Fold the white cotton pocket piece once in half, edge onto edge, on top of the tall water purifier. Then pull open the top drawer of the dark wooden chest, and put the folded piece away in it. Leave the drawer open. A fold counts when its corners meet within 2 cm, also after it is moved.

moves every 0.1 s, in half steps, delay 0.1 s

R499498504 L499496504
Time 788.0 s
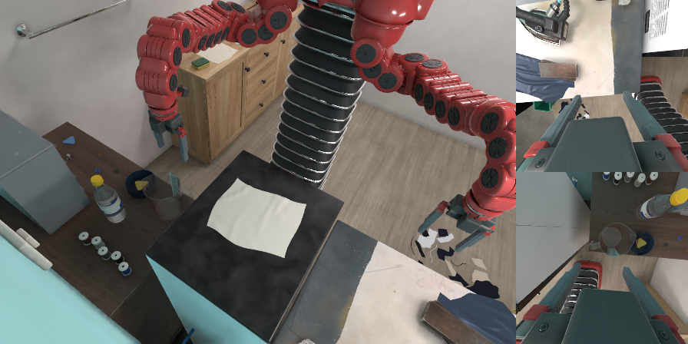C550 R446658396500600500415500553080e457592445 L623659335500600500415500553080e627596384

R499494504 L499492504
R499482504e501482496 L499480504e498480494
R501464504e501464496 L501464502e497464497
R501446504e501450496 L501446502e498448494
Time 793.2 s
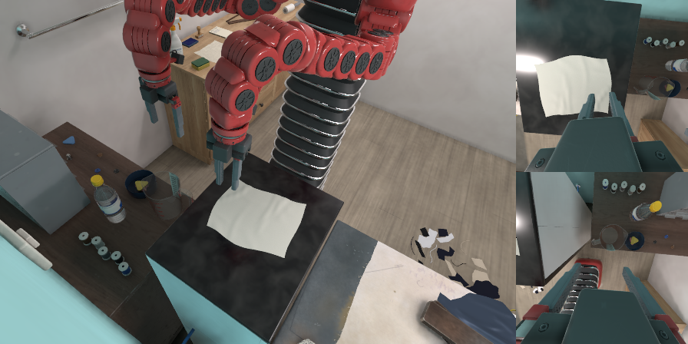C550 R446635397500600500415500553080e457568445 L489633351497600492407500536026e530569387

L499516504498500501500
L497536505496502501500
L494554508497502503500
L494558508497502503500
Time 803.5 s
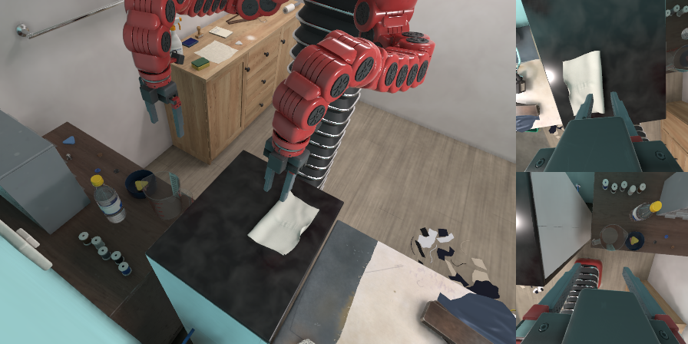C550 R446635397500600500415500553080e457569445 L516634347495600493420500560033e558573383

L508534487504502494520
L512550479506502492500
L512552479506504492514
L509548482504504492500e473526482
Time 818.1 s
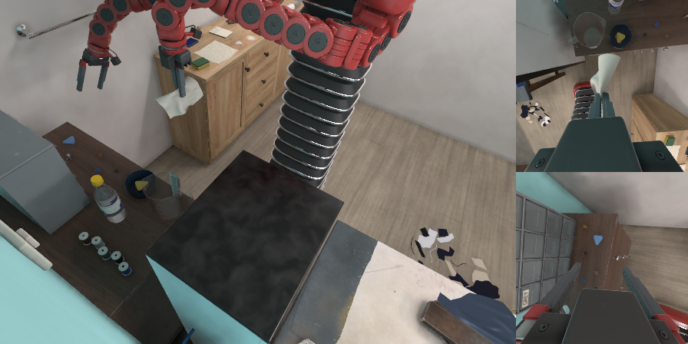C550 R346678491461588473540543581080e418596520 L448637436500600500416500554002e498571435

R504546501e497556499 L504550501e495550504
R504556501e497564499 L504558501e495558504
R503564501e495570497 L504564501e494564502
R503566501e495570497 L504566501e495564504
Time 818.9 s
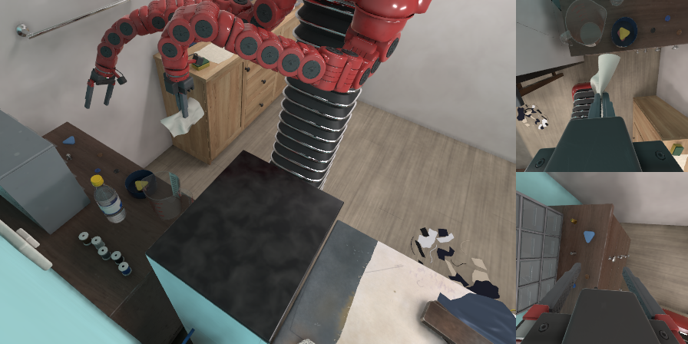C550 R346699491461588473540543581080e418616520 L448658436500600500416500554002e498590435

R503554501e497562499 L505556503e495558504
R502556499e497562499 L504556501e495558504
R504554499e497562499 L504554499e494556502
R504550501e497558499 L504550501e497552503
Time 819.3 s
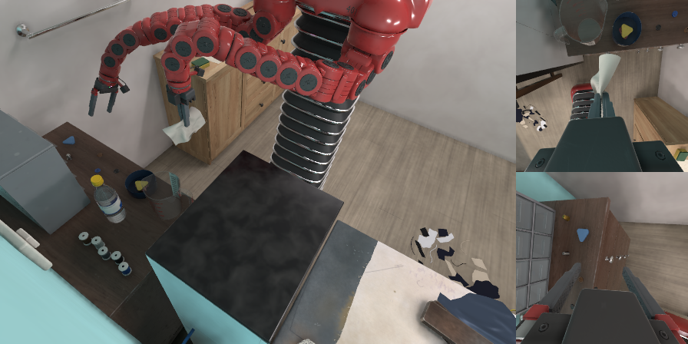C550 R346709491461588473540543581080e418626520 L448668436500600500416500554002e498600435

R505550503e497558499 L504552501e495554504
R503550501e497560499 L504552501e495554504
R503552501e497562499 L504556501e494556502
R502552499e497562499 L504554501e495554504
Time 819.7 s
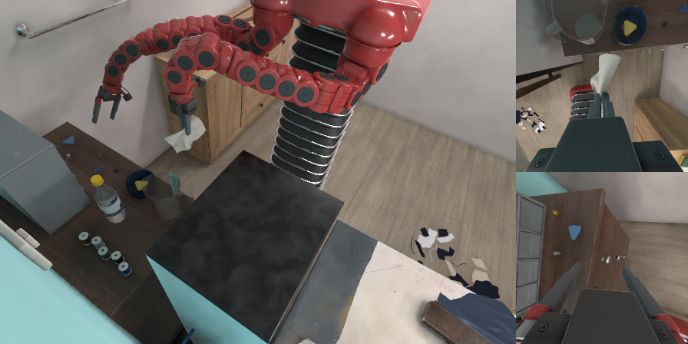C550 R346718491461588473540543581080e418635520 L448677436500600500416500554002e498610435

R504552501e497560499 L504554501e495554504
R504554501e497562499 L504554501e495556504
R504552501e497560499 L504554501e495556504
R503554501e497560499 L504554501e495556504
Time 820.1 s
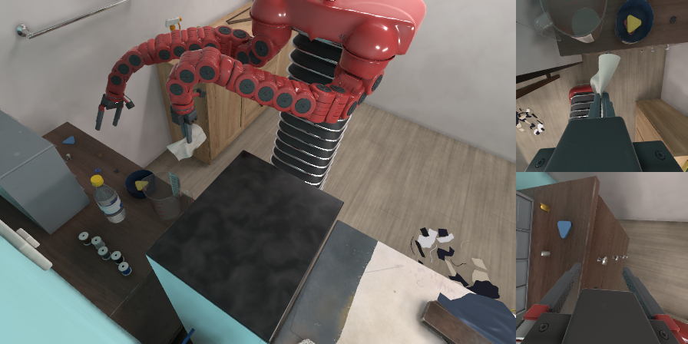C550 R346728491461588473540543581080e418645520 L448687436500600500416500554002e498619435

R502554499e497562497 L504556501e495556504
R504556499e497562499 L504556501500500500500e495558504
R504554501e497562499 L504556501e497556503
R503554501e497562499 L503554501e496558501
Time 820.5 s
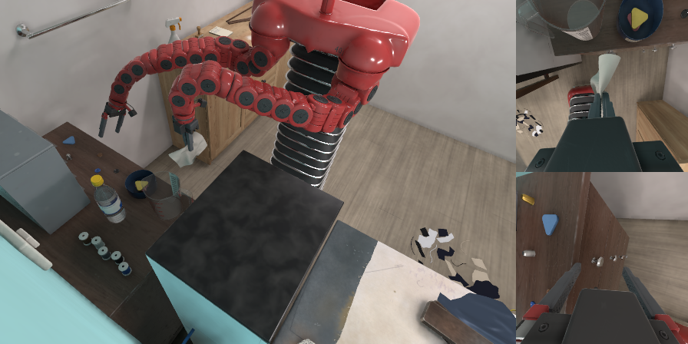C550 R346739491461588473540543581080e418655520 L448697436500600500416500554002e498629435

R503548501e497558499 L503550501e496552501
R502542499e497550499 L504544501e496546501
R504534501e498544501 L504536501e497540503
R504528501e500538500 L504528501e495534504
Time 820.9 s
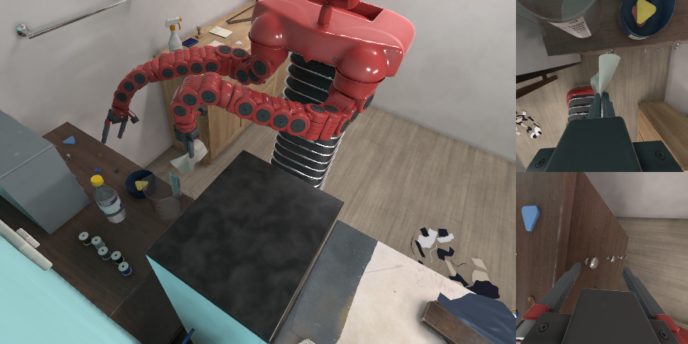C550 R346747491461588473540543581080e418665520 L448706436500600500416500554002e498639435

R503518501 L503520501e493522504
R502508499 Le495510504
R502500499e497508499 Le496504501
hold
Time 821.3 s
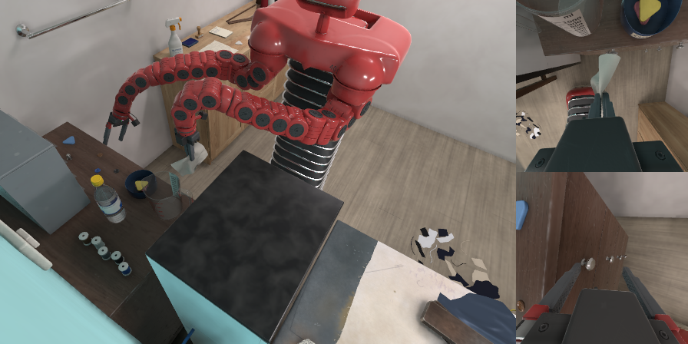C550 R346751491461588473540543581080e418669520 L448710436500600500416500554002e498643436

L504500501
hold
hold
hold
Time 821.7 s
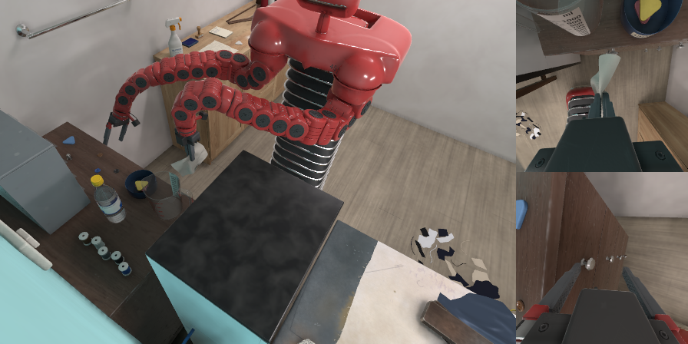C550 R346751491461588473540543581080e418669520 L448710436500600500416500554002e498644435

hold
R496512489
R488526479e483534476
R483540470500498500500e480544465 Le496502499
R484542472e481550462 L502498499
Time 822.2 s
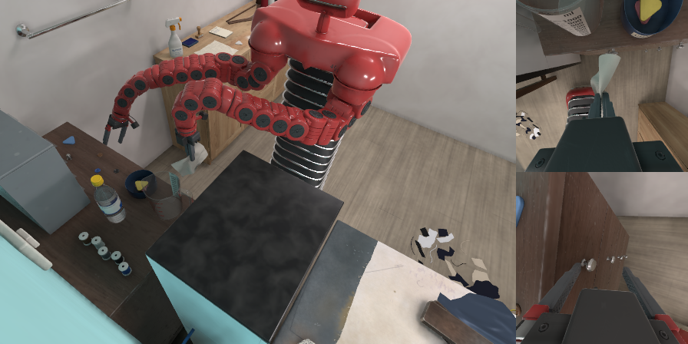C550 R345754488461588473540543581080e417672518 L448710436500600500416500554002e498644435

R489536480e490548470
R497532491e495542479
R504526501
R508516510
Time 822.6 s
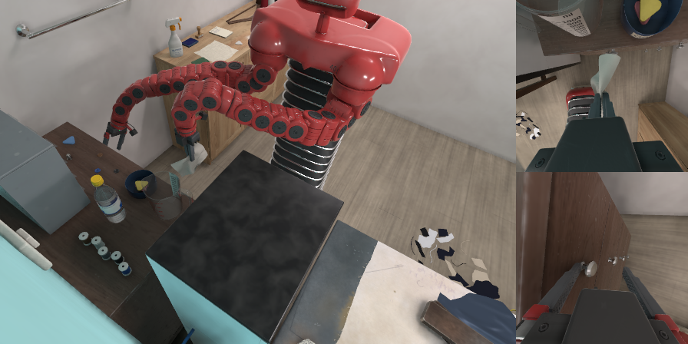C550 R343761485461588472540543581080e415679513 L448710436500600500416500554002e498645435

R515512520502500499500 L503500501
R524504532503502497500
R537502553504502492500
R552502573505502490500 L505496503
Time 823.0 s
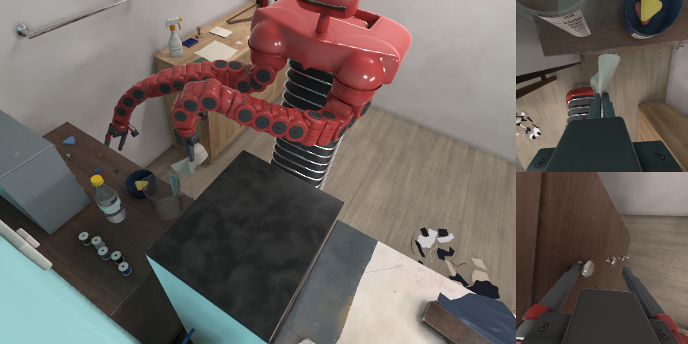C550 R344762486461588473540543581080e415679514 L448710436500600500416500554002e498645435

R564502595506502487500
R572500606508502487500e517462556
R573500610509502484500e523472562 L503496503
R573500608509502484500e531488567
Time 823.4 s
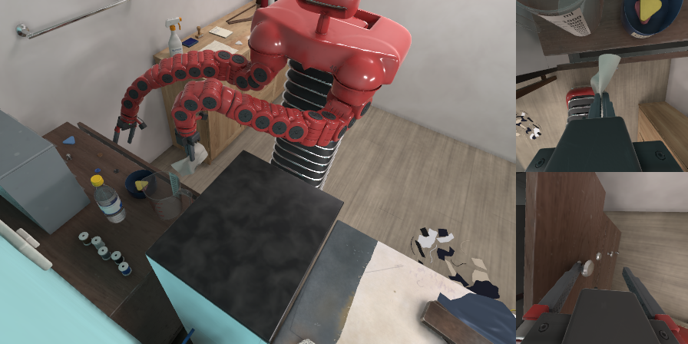C550 R353762500466591475543539582080e417671521 L448710436500600500416500554002e498645435

R570500605509502484500e533494567
R571502605508502485500e535494566
R572502606506502487500e538498567
R571502609506504487500e540500569 L504498501
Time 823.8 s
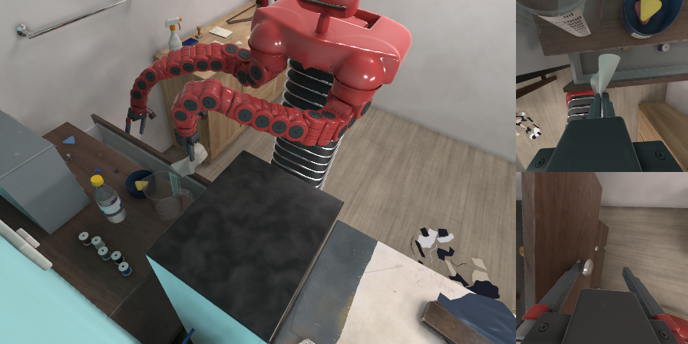C550 R363761516473594478545532583080e423669533 L448710436500600500416500554002e498644436

R571500609506504487500
R567500604506504487500
R559502592505502490500
R548502574
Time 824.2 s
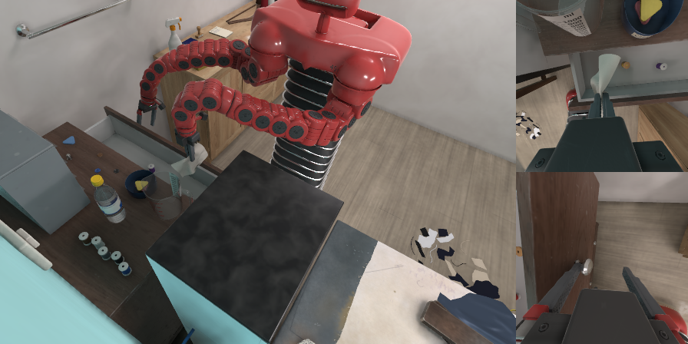C550 R373761531478595480548529583080e430668545 L448710436500600500416500554002e498645435

R533502552
hold
hold
hold
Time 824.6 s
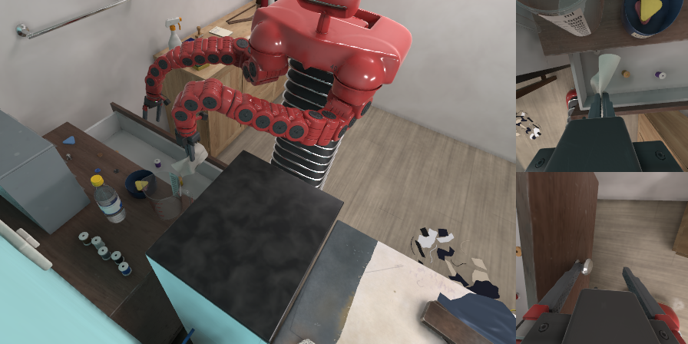C550 R377761538479596480548528583080e433668550 L448710436500600500416500554002e498645435

R502500506 L508520499
R495496497 L517546494497498499500
R485484501 L526580485497498497500
R477470508 L533602478496498495500e516552486
R472462518 L534618476
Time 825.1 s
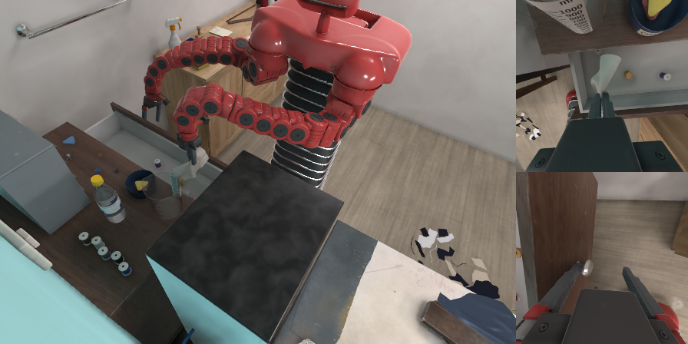C550 R377761538480596480549527583080e432667549 L449715436500600500416500554002e499649434

R471460527e485498518 L532624476497498499500e518582485
R476466542e489508529 L530626481e518592490
R482472553 L522622490501500502500e514584491
R484474565 L508612499503500503500
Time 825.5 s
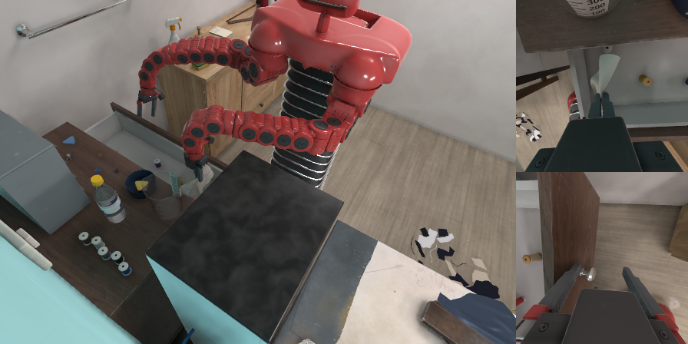C550 R371755541480596481549526583080e429665552 L455738431503600498415504553002e502662432

R492480562 L492594509504500507500
R492484545 L477572518506500511500
L467554526506500511500
L455540530505500513500
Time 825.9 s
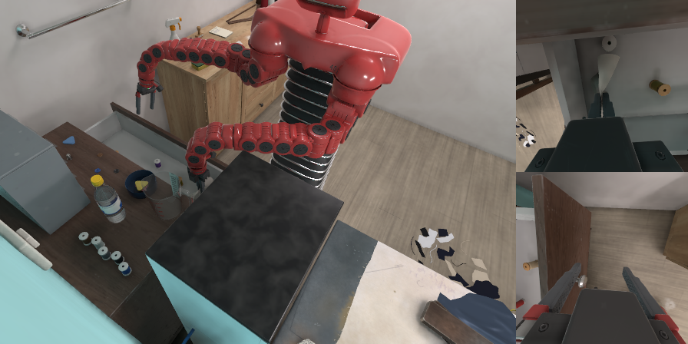C550 R368751552480596481549526583080e428667558 L455756432501600500415501552002e502673432

L453534531504500511500
R503498501 L453534531504500511500
L455534528506500511500
L458536527505500509500
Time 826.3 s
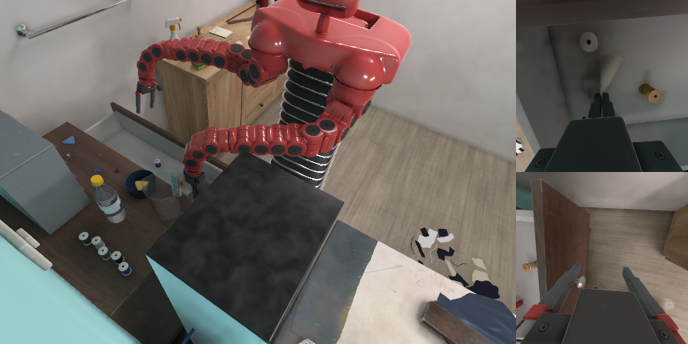C550 R368751552480596482549526583080e428667558 L447764437495600503415494552002e498679435

L464532525503500508500
L471528520502500506500
L478520516502500506500
L486510509
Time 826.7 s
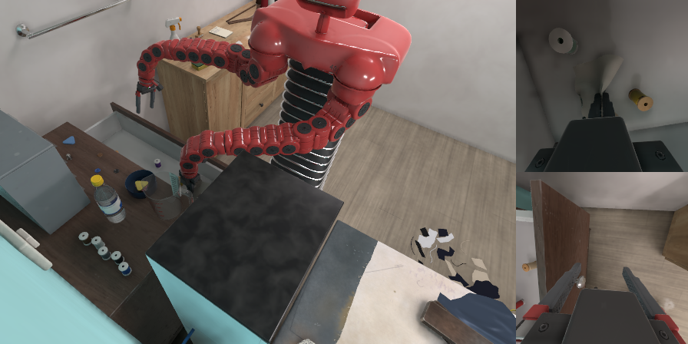C550 R368751552480596482549526583080e428667558 L441770440492599506415490552002e494686440

hold
hold
hold
hold
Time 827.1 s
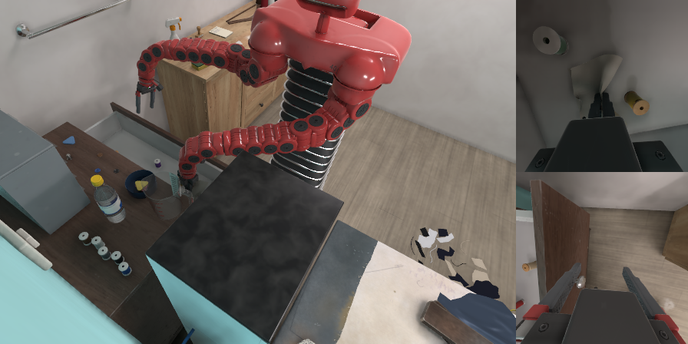C550 R368751552480596482549526583080e428667558 L438772442490599507416488552002e493688441

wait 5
L504498501500500500521
hold
hold
L503496501
hold
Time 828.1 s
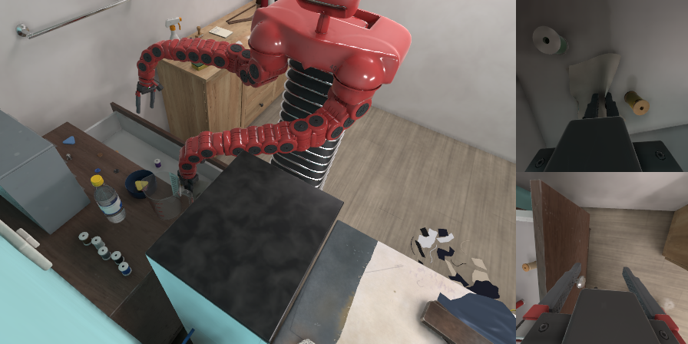C550 R368751552480596482549526583080e428667558 L438772442490599506416488552012e493688441

hold
L504488501498500501500
L506468500497500499500
L506452498497500497500
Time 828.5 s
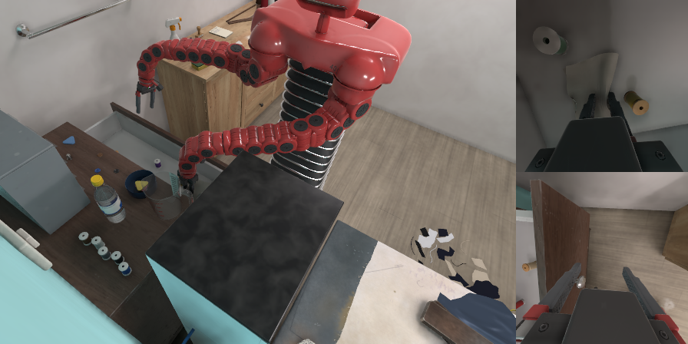C550 R368751552480596482549526583080e428667558 L438772442490599506416488552023e493688441

R502496499 L506442498
L506452498499500496500
L506470500499500496500
L507486502
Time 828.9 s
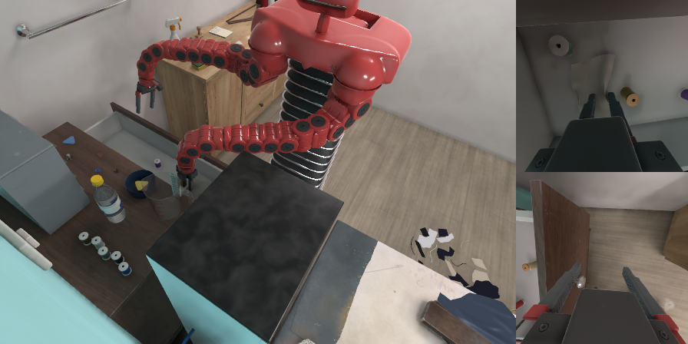C550 R368751552480596482549526583080e428667558 L438763441491600505415490552023e493682440

hold
hold
hold
L520500491500500500484
L533506485
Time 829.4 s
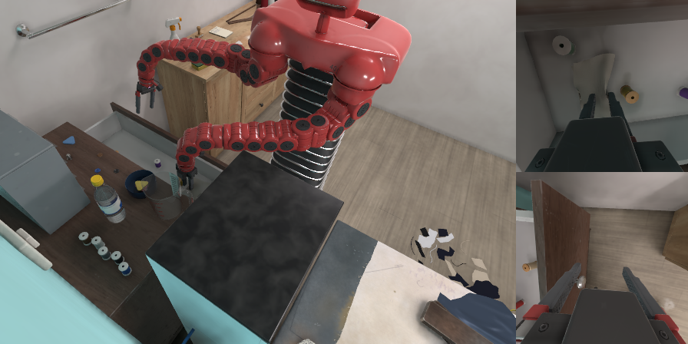C550 R368751552480596482549526583080e428667558 L439762442493600504415492552023e492681441

L535520484
L524536490
L512546498
L506548500500500500503
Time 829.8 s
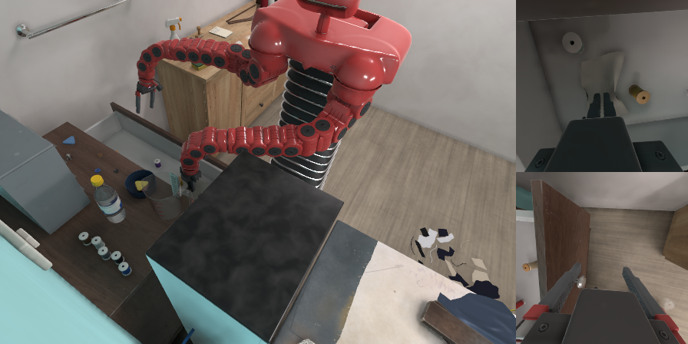C550 R368751552480596482549526583080e428667558 L443764439493600504415492552005e496684438

R502498499 L503540501
L502528499499500503517
L499514503
L500510500500500500519
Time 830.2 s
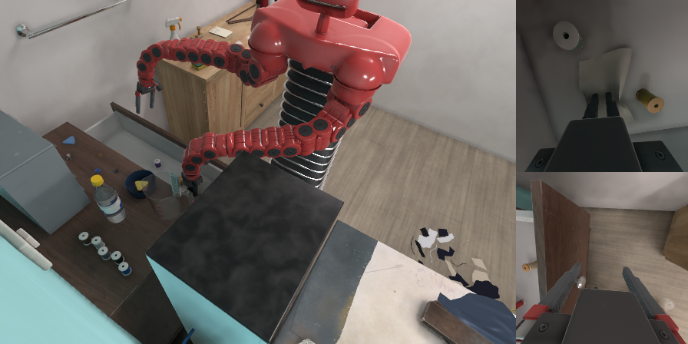C550 R368751552480596482549526583080e428667558 L443772440493600504415491553020e496688439

L498510501
L498510501500500500519
L499508503
L501510502501500502519
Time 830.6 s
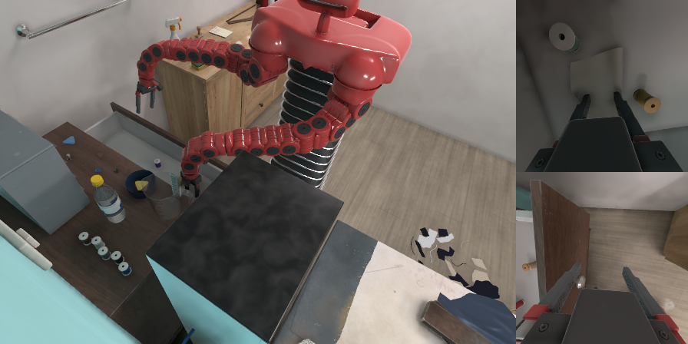C550 R368751552480596482549526583080e428667558 L442772440493600504415492553051e494688440

L499508503
L499508503
hold
hold
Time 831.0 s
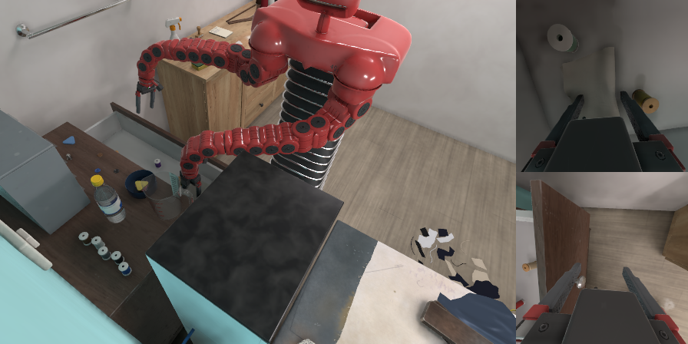C550 R368751552480596482549526583080e428667558 L442772440493600503415493553070e494688441

L501508502
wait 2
L501494502
L501478502
L500454500
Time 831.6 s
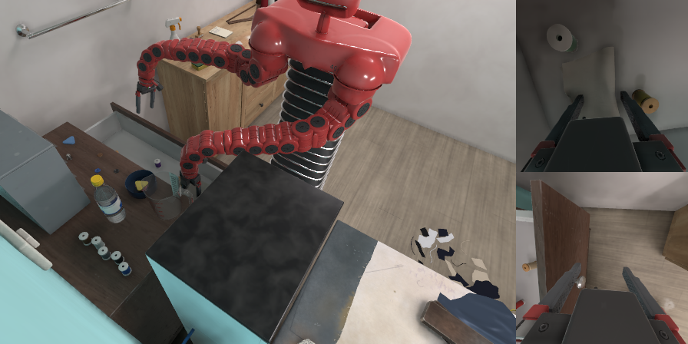C550 R368751552480596482549526583080e428667558 L442772440494600503415493553070e493688441

L502430499
L503410497499500498500
L503398497499500496505
L498386494498500494500
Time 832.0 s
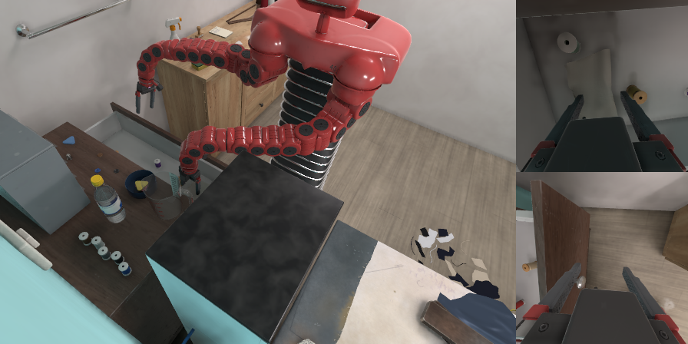C550 R368751552480596482549526583080e428667558 L442762440493600504415492553070e496683439

L502380493497500492508
L501376491495500491500
L499374492495500491500
L503390495
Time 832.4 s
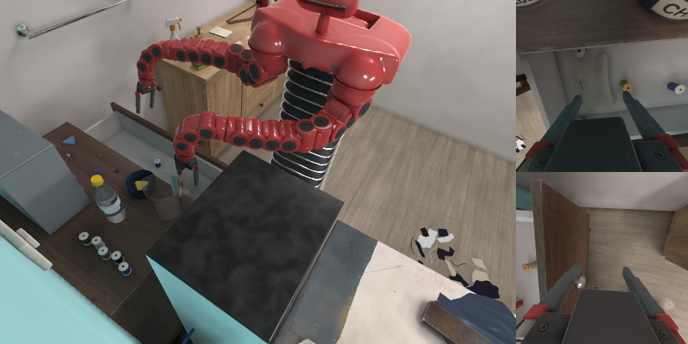C550 R368751552480596482549526583080e428667558 L441743439496600502415495553078e494671439

L501410496498500494500
L504446499
L504472499
L504490501499500498500
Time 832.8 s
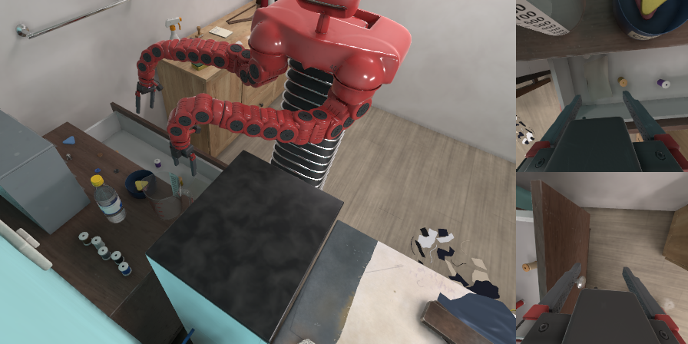C550 R368751552480596482549526583080e428667558 L440727438499600500415499553078e491657440

hold
hold
hold
hold
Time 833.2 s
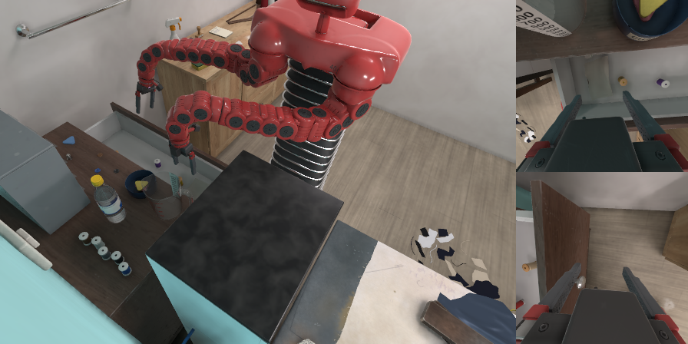C550 R368751552480596482549526583080e428667558 L440726438500600500415500553078e490655441

hold
hold
hold
hold
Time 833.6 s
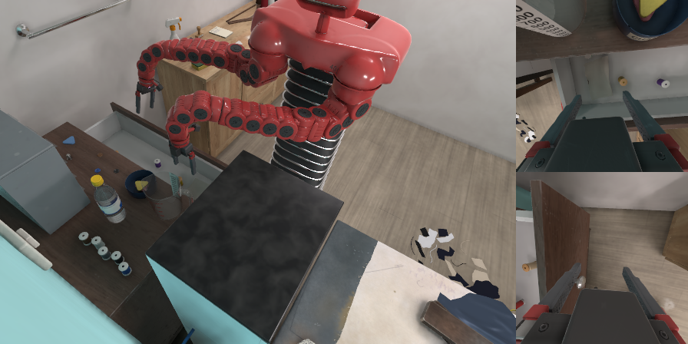C550 R368751552480596482549526583080e428667558 L440726438500600500415500553078e490655441

hold
hold
hold
hold
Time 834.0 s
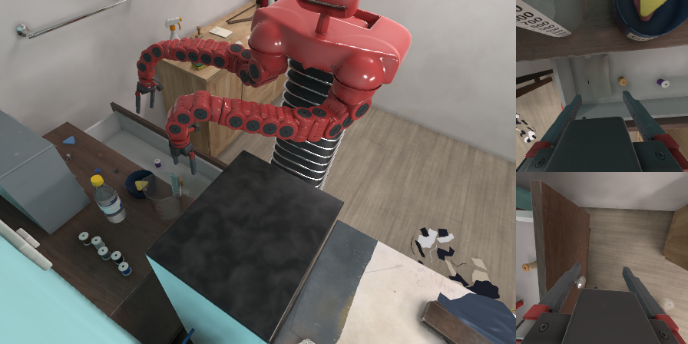C550 R368751552480596482549526583080e428667558 L440726438500600500415500553078e490655441

done
